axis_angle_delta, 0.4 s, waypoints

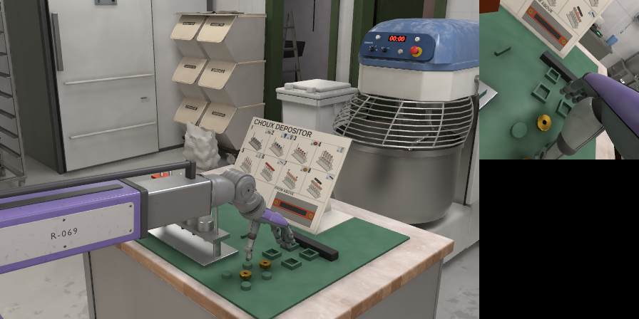R 778 1 964, 0 1 -100, 100 -1 0, 93, tips 15 -10 122, 21 103 119, 4 105 123, -13 105 120, -29 100 99. Base. Camera -36 -784 1550, 65 70 -30, 74 -68 0

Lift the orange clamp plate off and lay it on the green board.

position: 0.1 0.0 4.7; gripper: 7.3; thumb: 0.0 1.5 0.0; index: 0.0 -1.3 0.3; middle: 0.0 -1.4 0.0; ring: 0.0 -1.5 0.0; little: 0.1 -0.8 0.4
base: 0.0 0.0 0.0
